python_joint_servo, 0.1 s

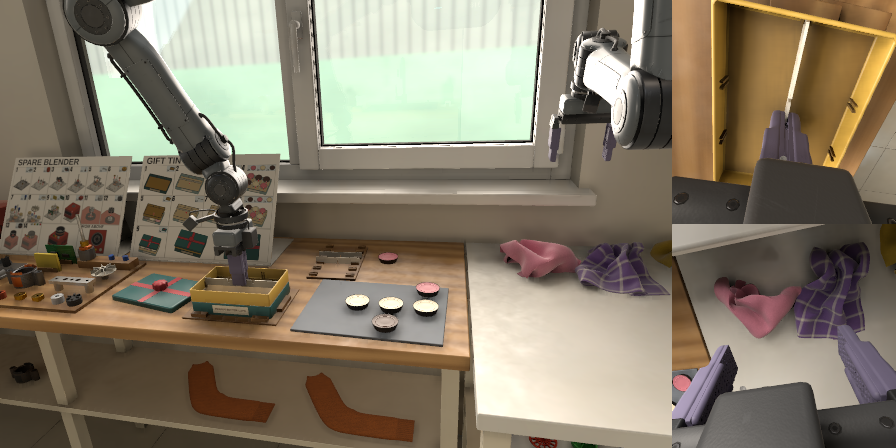R joints -17 1 0 123 8 -96 -8, 361 -262 274, 17 0 -98, 0 -100 0, 94. L joints -17 68 -52 95 -20 -26 -5, 123 436 61, 0 0 -100, -100 0 0, 1. Torso joints 759. Base. Camera -700 4 488, 91 24 -33, 23 -97 -6
right.servo_j([-0.299, 0.016, 0.007, 2.153, 0.134, -1.679, -0.136])
right.gripper.move(0.094)
left.servo_j([-0.303, 1.183, -0.903, 1.664, -0.351, -0.458, -0.088])
left.gripper.move(0.001)
torso.move(0.759)
base.move(0.000, 0.000, 0.000)

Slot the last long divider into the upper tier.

left.servo_j([-0.301, 1.172, -0.906, 1.647, -0.346, -0.453, -0.098])
left.gripper.move(0.000)
